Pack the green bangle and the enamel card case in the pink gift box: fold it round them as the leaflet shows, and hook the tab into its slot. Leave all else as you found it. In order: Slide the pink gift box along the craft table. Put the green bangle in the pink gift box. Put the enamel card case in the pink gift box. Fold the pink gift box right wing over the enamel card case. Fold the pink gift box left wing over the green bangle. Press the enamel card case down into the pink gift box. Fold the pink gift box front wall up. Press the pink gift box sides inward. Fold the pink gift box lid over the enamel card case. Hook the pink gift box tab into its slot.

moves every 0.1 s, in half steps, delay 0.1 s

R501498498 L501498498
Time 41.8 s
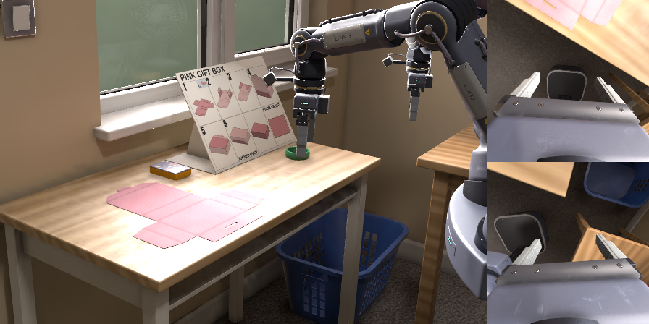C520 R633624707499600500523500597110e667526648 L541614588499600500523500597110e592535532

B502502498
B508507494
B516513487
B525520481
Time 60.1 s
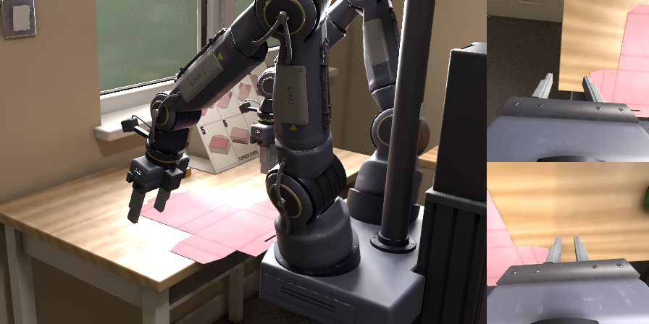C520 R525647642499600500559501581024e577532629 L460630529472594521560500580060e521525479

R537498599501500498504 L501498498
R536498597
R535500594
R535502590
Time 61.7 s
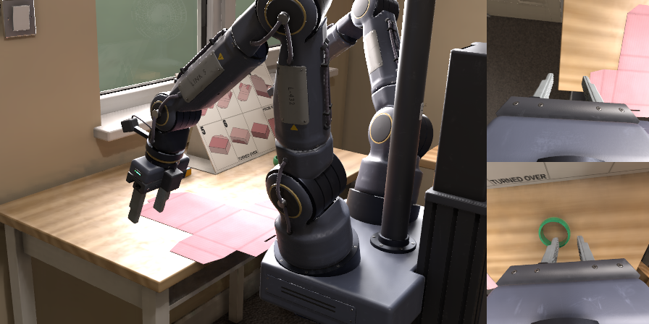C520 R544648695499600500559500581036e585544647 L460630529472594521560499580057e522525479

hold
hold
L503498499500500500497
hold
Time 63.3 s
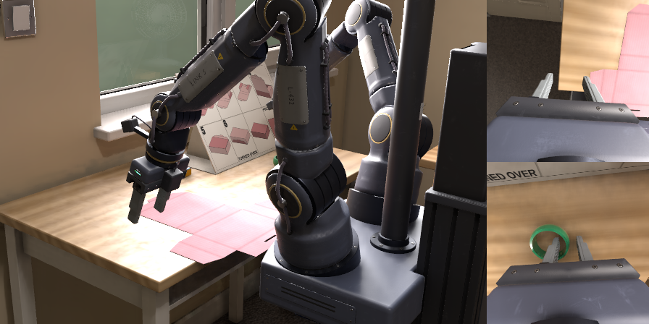C520 R544659696499600500559500581033e583549651 L460630529472594521560500580059e521525479

R501498498
R500498500500500500494
hold
R501498498500500500494
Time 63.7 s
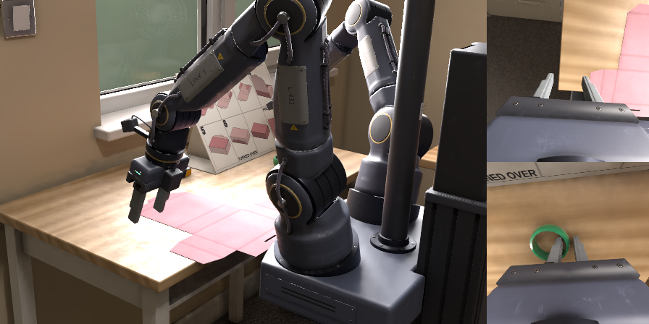C520 R544659696499600500559500581022e583549651 L460630529472594521560500580056e521525479

hold
R501498498500500500495
L500500500500500500503
R501498498500500500497
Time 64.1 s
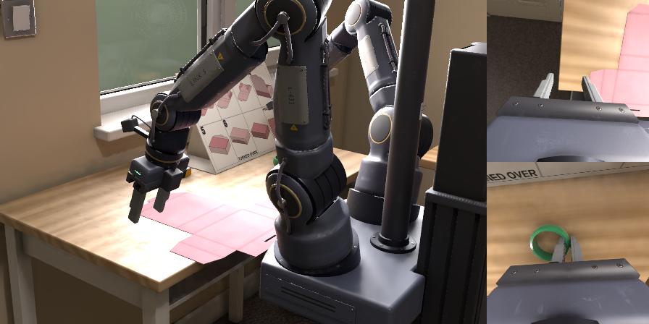C520 R544659696500600500559500581011e583549651 L460630529472594521560500580056e521525479

hold
R501498498502500501497
L501498498500500500503
L501498498500500500497
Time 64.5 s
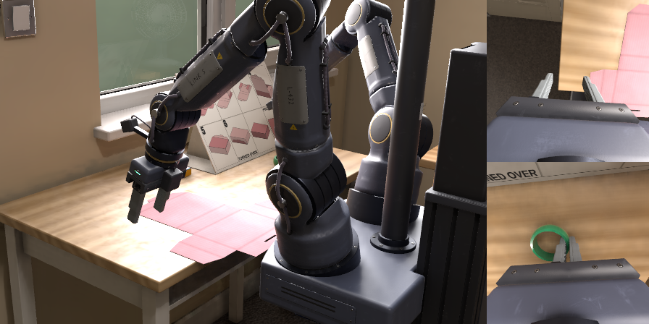C520 R544659696499600500559500581006e583549651 L460630529472594521560500580060e521525479

R500498500500500500504
hold
hold
hold
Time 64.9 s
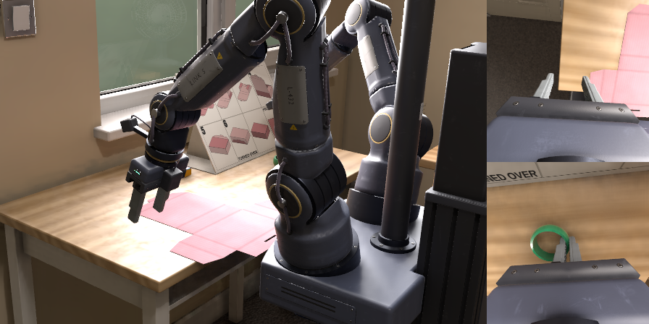C520 R544658696499600500559500581006e582549651 L460630529472594521560500580056e521525479

hold
R503498499
hold
L503500499500500500503
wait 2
R500490496 L501498498
R499480491 L501498498502500501497
R498472488
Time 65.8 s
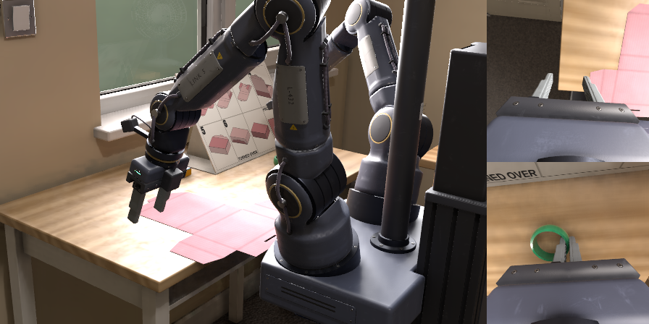C520 R544658696499600500559500581006e583548651 L460630529473594521560500580059e521525479

R497470486
R499470487
R500474485
R495482474
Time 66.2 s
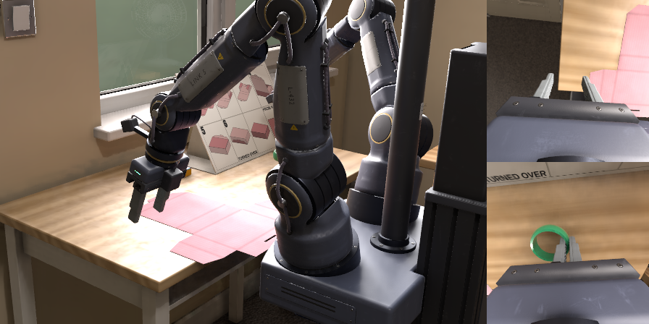C520 R544652694499600501559500581006e584545647 L460630529472594522560499580056e521525479

R488492461
R482496448 L501500498500500500503
R479496440
R478496433
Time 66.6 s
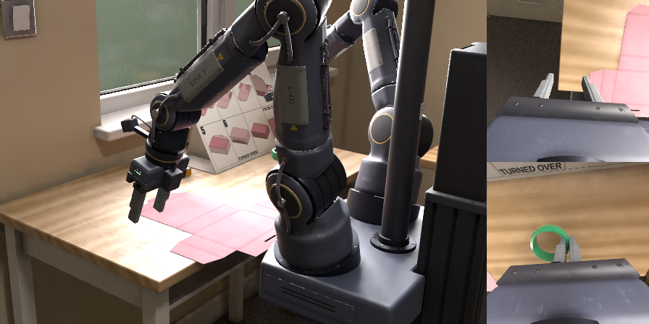C520 R541650687499600501559500581006e584541644 L460630529472594521560499580056e521525479

R474498425
R474500420 L501498498500500500503
R471500417 L501498498500500500497
R470498410
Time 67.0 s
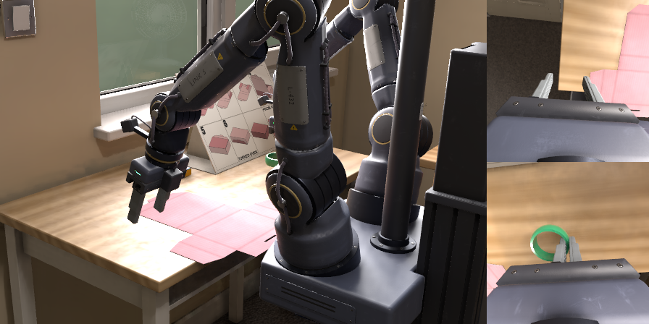C520 R536650672499600501559500581006e583537639 L460630529472594521560499580059e521525479

R470496408
R468496403
R466496402
R463498399
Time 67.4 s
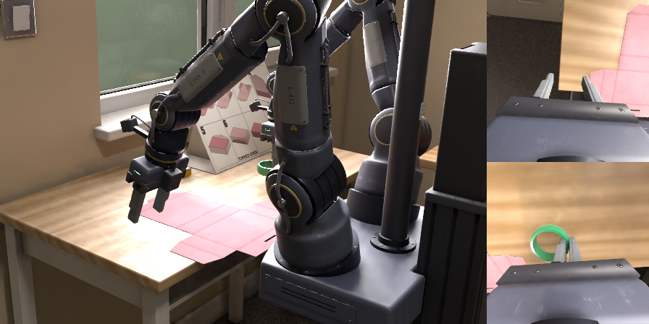C520 R530650654499600501559500581006e579534633 L460630529472594521560499580056e521525479

R463498399
R465498400 L503500499500500500503
R468498398e469496476
R467500400
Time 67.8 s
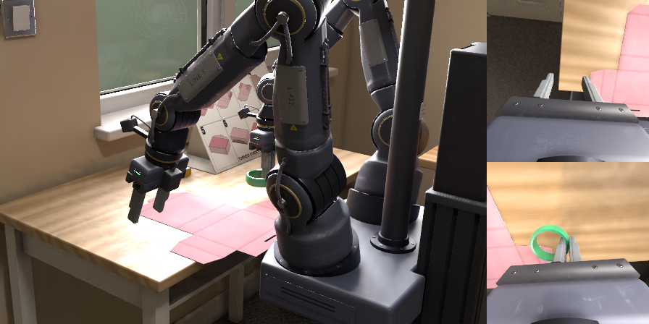C520 R522650633499600501559500581006e573532627 L460630529472594521560499580056e521525479

R468500405
R466502404 L502498501500500500503
R467500407 L502498501500500500497
R468500409
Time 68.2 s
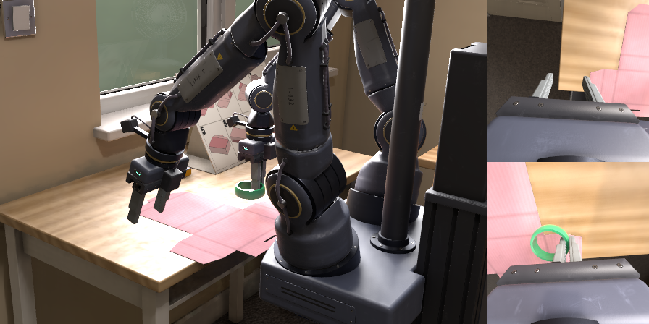C520 R515650613500600501559499581006e565531621 L460630529472594521560499580059e521525479

R472498415
R472498420
R474498425
R477498430
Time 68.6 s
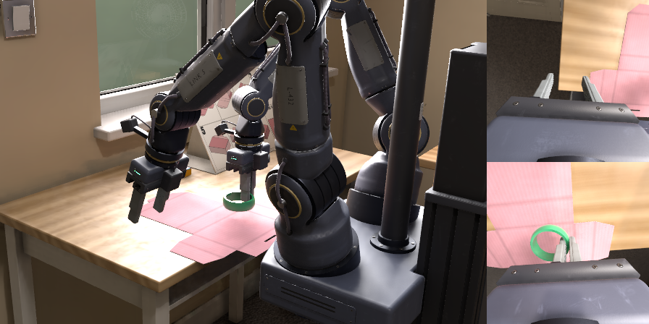C520 R509650595500600501559500581006e557532613 L460630529473594521560499580056e521525479

R479498435
R482498443
R487502452
R492510467 L503498499500500500503
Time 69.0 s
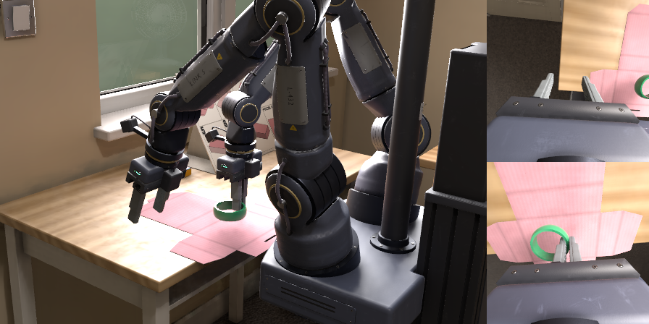C520 R504650582500600501559499581006e551533605 L460630529473594521560499580056e521525479

R496518483
R499522493
R499520493 L502498501
R500512496 L502498501500500500497
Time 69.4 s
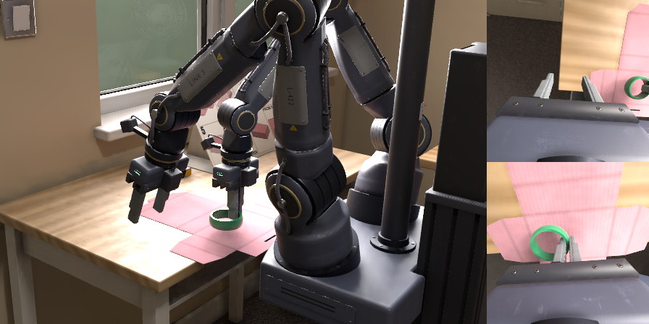C520 R502653577500600501559500581006e547535602 L460630529473594521560499580059e521525479

hold
hold
hold
hold
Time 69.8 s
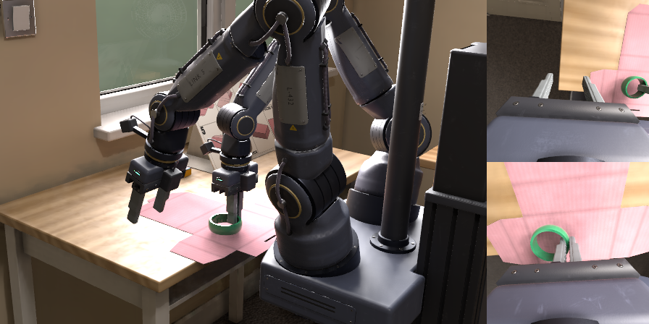C520 R502655576499600501559500581006e545536601 L460630529473594521560499580056e521525479

hold
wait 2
R504500502 L503498499499500502503
hold
hold
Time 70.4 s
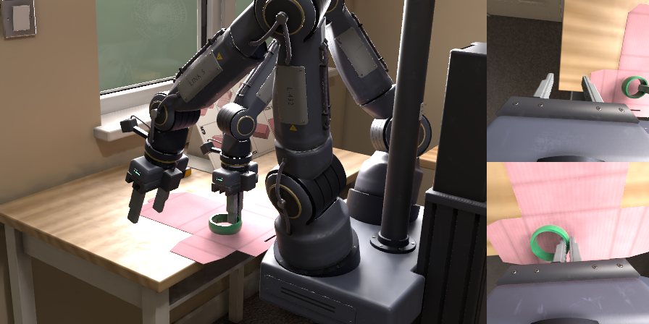C520 R502655577499600501559500581006e545536601 L460630529472594521560500580056e521525479

hold
R502498501 L502500501500500500497
hold
hold
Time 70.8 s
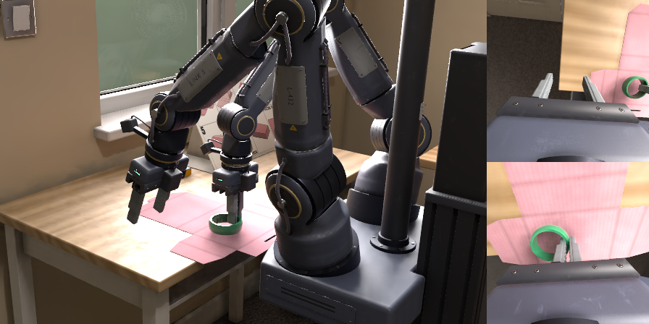C520 R502655577500600501559500581006e545536601 L460630529472594521560500580059e521525479

hold
R502504501
R501510498
R501514498
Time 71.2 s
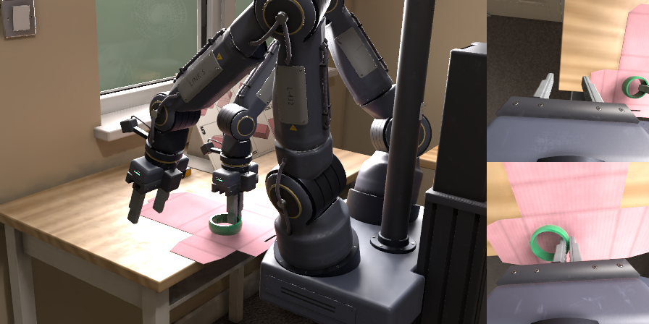C520 R502656577500600501559500581006e545536601 L460630529472594521560500580056e521525479

R501512498500500500518
R503508499 L504498502500500500503
hold
hold
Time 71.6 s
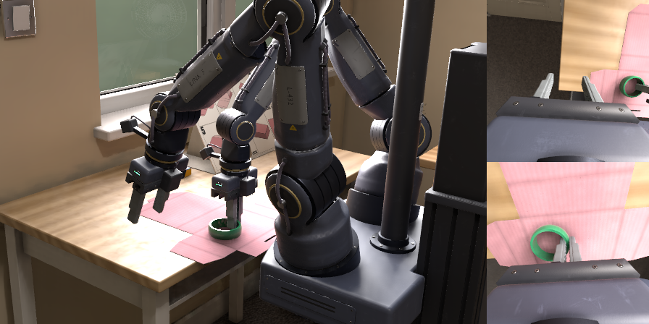C520 R502658576500600501559500581006e543537601 L460630529472594521560500580056e521525479

L503498499500500500496
hold
R502498501
hold
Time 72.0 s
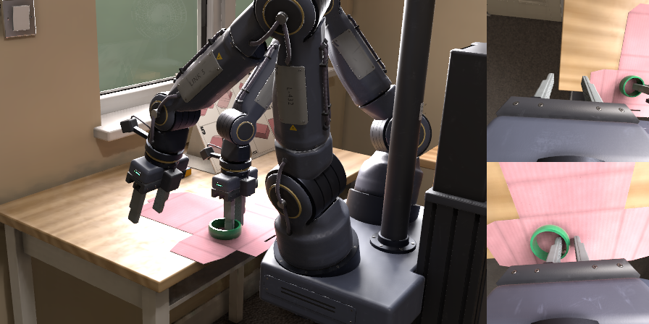C520 R502658576500600501559500581024e543537601 L460630529473594521560500580055e521525479

L502498501
hold
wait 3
R502480501500500500505
R500460500500500500504
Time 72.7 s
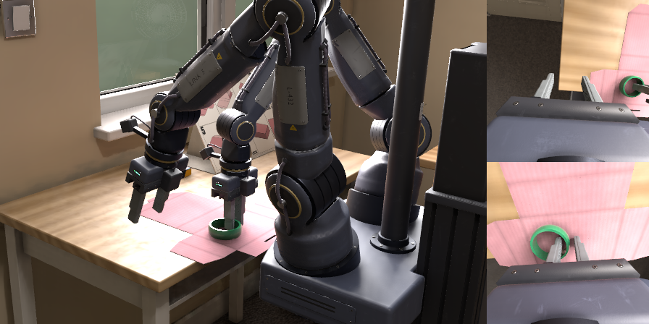C520 R502658576500600501559500581024e543537601 L460630529473594521560500580055e521525479

R500448500
R501452503499500502507
R494468519501500503500e522490520
R486484540503500503507
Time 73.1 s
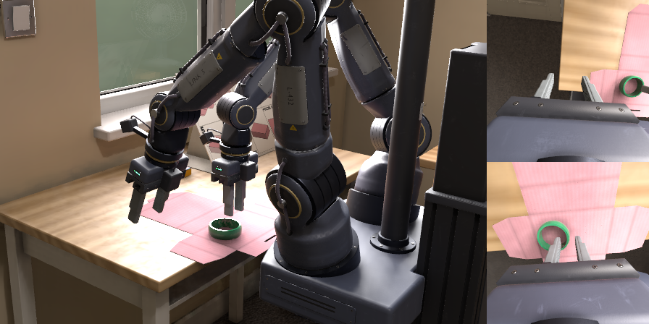C520 R502648577499600500559500581028e549533602 L460630529473594521560500580055e521525479

R477494556504500506500
R475496561506500507512
R471496566507500509500
R467494571507502509506
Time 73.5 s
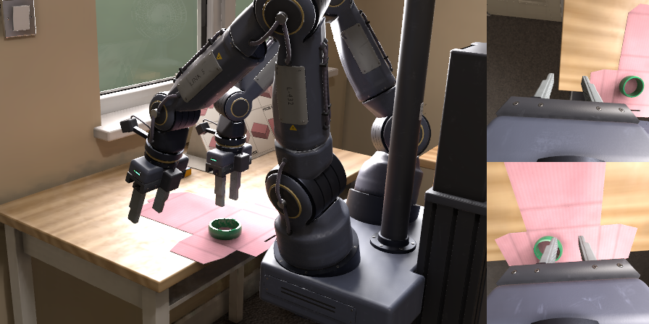C520 R497647588495600504559500581041e551533607 L460630529473594521560500580055e521525479

R466494579507500509500
R464492583509500510506
R459492589508500512500
R457492590508500512507
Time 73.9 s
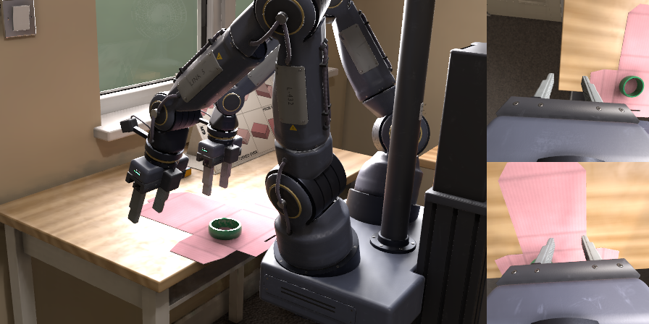C520 R489646604488599509559500580053e552534611 L460630529473594521560500580055e521525479

R459494591508500512500
R460494594510500513507
R458492593510500513500
R457492589510500513506
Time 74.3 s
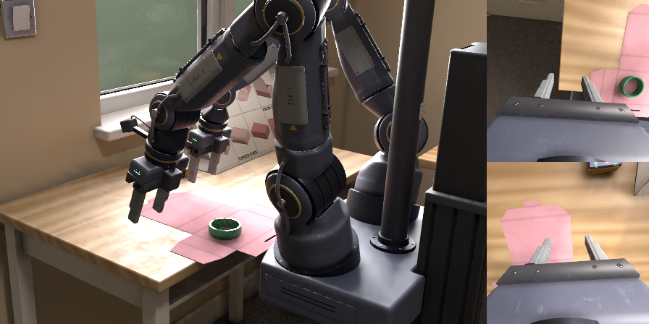C520 R480645623480597514559500581067e551537617 L460630529473594521560500580055e521525479

R458492587508500512500
R459492585509500510505
R462492582509500510500
R466492579509500510505
